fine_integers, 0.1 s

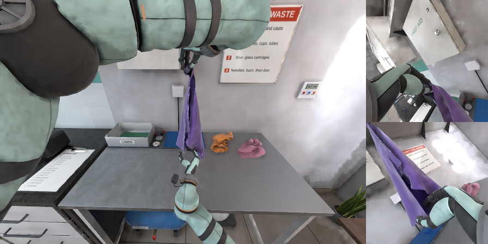R 523 5 207, 86 51 5, 49 -85 22, 28, tips 13 19 104, 18 60 105, 3 60 105. L 544 -2 550, 51 20 -84, -51 -71 -48, 0, tips 14 -37 105, 17 -45 106, 3 -37 105. Base. Head 1 27. Camera 109 2 598, 87 2 -50, 2 -100 0
52306,540,20704,-18802,-7444,-21019,2818,1253,1892,10413,1772,5970,10502,344,5969,10541,54391,-150,54997,-25316,9227,-6015,0,1405,-3743,10501,1697,-4519,10631,342,-3734,10452,0,0,0,247,4734

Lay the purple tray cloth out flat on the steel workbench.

52294,543,20704,-18804,-7442,-21017,2114,1253,2392,10413,1772,5570,10502,344,5469,10541,54387,-132,55001,-25315,9221,-6017,0,1481,-5636,9634,1629,-2762,9864,384,-3341,10204,-7,-3,0,266,4745
